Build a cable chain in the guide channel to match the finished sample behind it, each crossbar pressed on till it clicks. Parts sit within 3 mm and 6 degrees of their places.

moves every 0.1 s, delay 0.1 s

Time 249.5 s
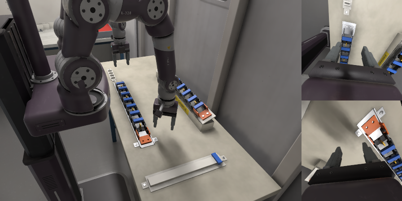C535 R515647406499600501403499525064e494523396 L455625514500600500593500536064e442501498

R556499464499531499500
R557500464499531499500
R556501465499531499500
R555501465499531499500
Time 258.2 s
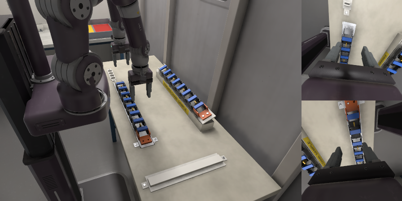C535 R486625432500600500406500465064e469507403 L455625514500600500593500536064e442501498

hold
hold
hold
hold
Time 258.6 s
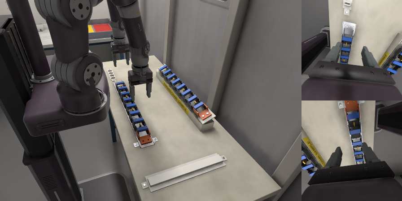C535 R486625432500600500406500465064e469507403 L455625514500600500593500536064e442501498

hold
R499499499
hold
hold
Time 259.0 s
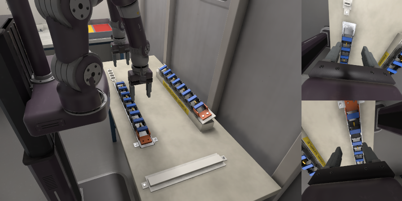C535 R486625432500600500406500465064e469507403 L455625514500600500593500536064e442501498

done
